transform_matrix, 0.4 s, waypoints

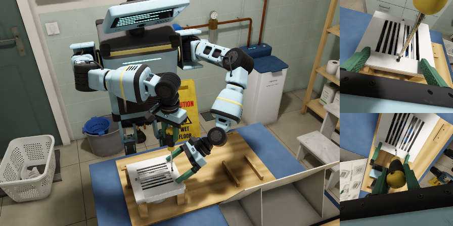R 520 26 293, -1 1 -100, -76 -66 0, 33. L 526 32 131, 6 -85 -53, -100 -7 0, 110. Base. Camera 1322 -148 988, -79 17 -59, 24 97 -3
right matrix: 0.655 -0.755 -0.006 0.520 -0.755 -0.655 0.008 0.026 -0.010 -0.001 -1.000 0.293; gripper: 0.033
left matrix: 0.036 -0.998 0.059 0.526 -0.524 -0.069 -0.849 0.032 0.851 0.000 -0.526 0.131; gripper: 0.110
base: 0.000 0.000 0.000

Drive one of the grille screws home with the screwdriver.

right matrix: 0.995 0.095 -0.005 0.521 0.095 -0.995 0.008 0.024 -0.005 -0.008 -1.000 0.292; gripper: 0.000
left matrix: 0.041 -0.998 0.056 0.526 -0.535 -0.070 -0.842 0.033 0.844 0.004 -0.537 0.124
base: 0.000 -0.001 0.000
